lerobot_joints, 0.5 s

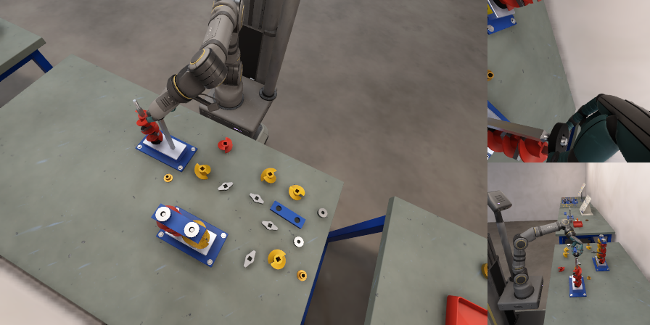R joints -20 3 0 81 -49 83 24, 462 -13 1005, -18 -59 -79, 95 -30 0, 22, tips 12 14 104, 13 60 105, 5 37 53. Torso joints 314. Base. Camera 707 327 1502, -41 -12 -90, -44 90 8
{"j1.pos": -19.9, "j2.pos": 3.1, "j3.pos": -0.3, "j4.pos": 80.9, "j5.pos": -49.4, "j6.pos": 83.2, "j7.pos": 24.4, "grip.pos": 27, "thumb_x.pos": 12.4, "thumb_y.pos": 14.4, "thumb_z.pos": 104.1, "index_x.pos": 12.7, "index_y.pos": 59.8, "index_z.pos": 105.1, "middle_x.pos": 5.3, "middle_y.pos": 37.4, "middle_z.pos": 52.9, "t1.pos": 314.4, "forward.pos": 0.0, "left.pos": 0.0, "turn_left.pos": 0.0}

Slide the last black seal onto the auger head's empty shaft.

{"j1.pos": -19.8, "j2.pos": 1.7, "j3.pos": -0.2, "j4.pos": 98.9, "j5.pos": -52.2, "j6.pos": 72.5, "j7.pos": 37.5, "grip.pos": 9, "thumb_x.pos": 13.1, "thumb_y.pos": 26.2, "thumb_z.pos": 102.2, "index_x.pos": 14.3, "index_y.pos": 48.3, "index_z.pos": 101.9, "middle_x.pos": 5.3, "middle_y.pos": 36.9, "middle_z.pos": 53.6, "t1.pos": 314.4, "forward.pos": 0.0, "left.pos": -0.1, "turn_left.pos": 0.0}
